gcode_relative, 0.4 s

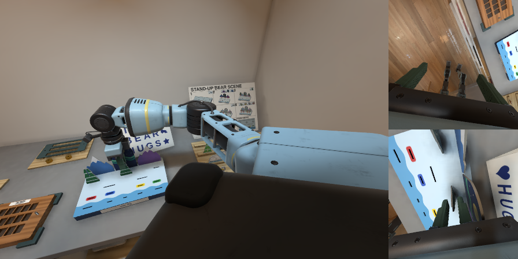R 561 -322 92, 1 1 -100, 70 -71 0, 20. L 494 125 331, 0 0 -100, 0 -100 0, 110. Base. Head -63 34. Camera 118 -79 538, 37 -74 -56, -89 -45 0

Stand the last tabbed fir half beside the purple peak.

T1 G91 G1 X-0.2 Y0.0 Z29.3
